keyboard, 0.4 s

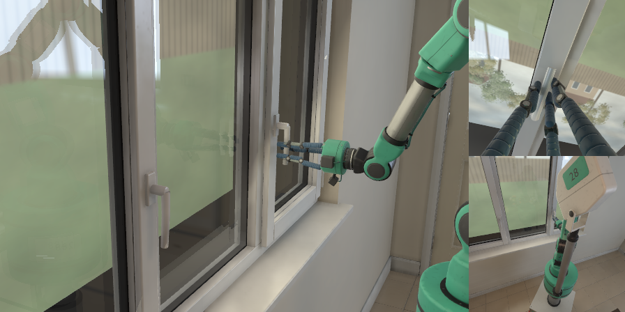R 155 456 1672, -90 0 44, -22 87 -44, 26. Camera 1752, 0 28 96, 100 -2 0

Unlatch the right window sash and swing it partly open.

> d7 r1 w12 i10 l5 x26
